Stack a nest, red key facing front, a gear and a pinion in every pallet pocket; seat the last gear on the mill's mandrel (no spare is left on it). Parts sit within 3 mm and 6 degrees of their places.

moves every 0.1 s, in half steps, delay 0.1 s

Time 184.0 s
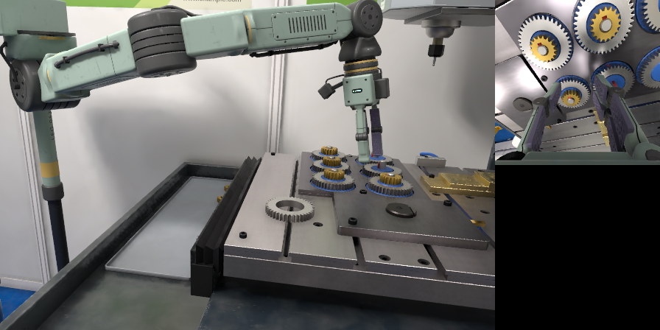C517 R558544436518598490549500587047e464497404

R418502581500500500500
R418500581500500500500e485492484
R420500582
R421504584500500500500
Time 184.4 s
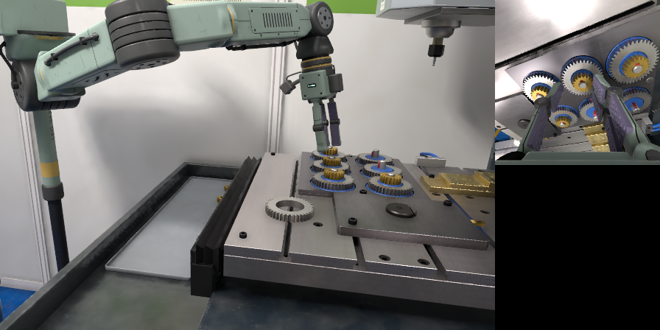C517 R541544453520597489549500587047e461494400

R421508584
R421510584500502500500
R422516586500502500500
R426522585499500498500
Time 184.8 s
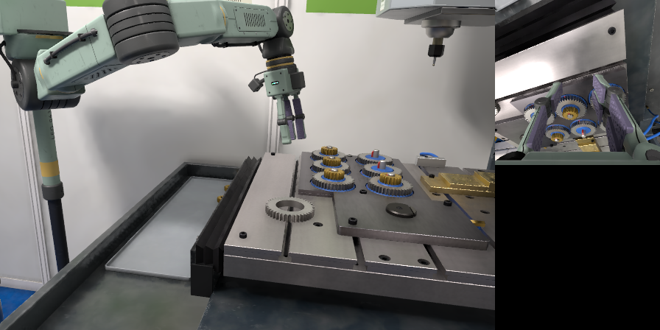C517 R526545468521597488549500587047e461492402

R429528583
R432534584500500500500
R434540585499500498500
R438548584
